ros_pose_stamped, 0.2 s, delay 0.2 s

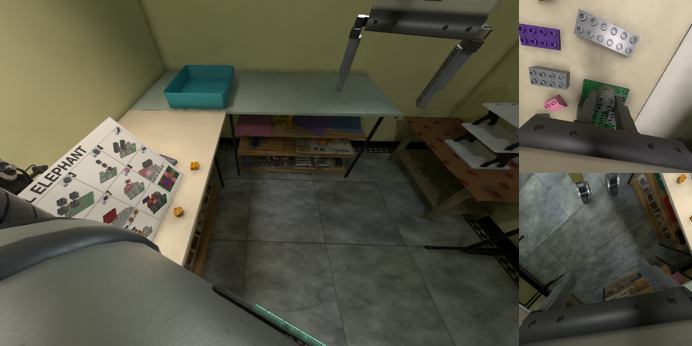R 444 -24 1219, 0 0 -100, 0 100 0, 110. L 75 708 827, 0 0 -100, 43 -91 0, 30. Base. Head 25 50. Camera 110 33 1345, 58 27 -77, 42 -91 0
right_pose: {position: {x: 0.4438, y: -0.0242, z: 1.2190}, orientation: {x: 0.000, y: -1.000, z: 0.000, w: 0.000}}
right_gripper: {position: 0.1100}
left_pose: {position: {x: 0.0751, y: 0.7081, z: 0.8275}, orientation: {x: 0.976, y: 0.218, z: 0.000, w: 0.000}}
left_gripper: {position: 0.0302}
base: {forward: 0.0000, left: 0.0000, turn_left: 0.000}
head: {pan: 0.437, tilt: 0.873}

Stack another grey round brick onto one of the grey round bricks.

right_pose: {position: {x: 0.4439, y: -0.0245, z: 1.2190}, orientation: {x: 0.000, y: -1.000, z: 0.000, w: 0.000}}
left_pose: {position: {x: 0.0755, y: 0.7087, z: 0.8256}, orientation: {x: 0.976, y: 0.218, z: 0.000, w: 0.000}}
left_gripper: {position: 0.0004}
base: {forward: -0.0002, left: 0.0000, turn_left: 0.000}
